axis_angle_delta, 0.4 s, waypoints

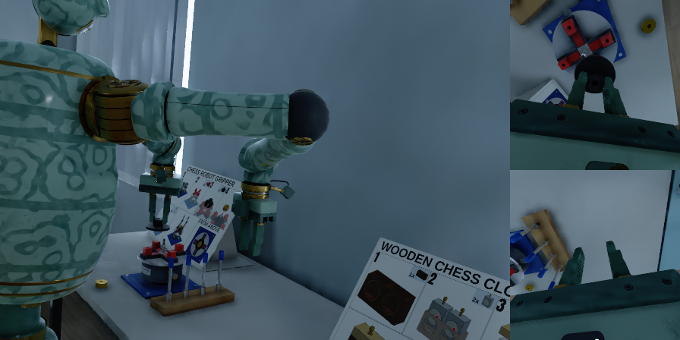R 376 -321 190, 0 0 -100, -34 -94 0, 36. L 432 21 180, 0 0 -100, -48 88 1, 25. Base. Camera -598 -941 528, 83 54 -13, 55 -83 10

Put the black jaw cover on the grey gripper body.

right position: 0.0 0.0 0.0
left position: -0.4 -3.1 -1.3; rotation: -0.09 -0.08 0.99 3.5; gripper: 0.0
base: 0.0 0.0 0.0
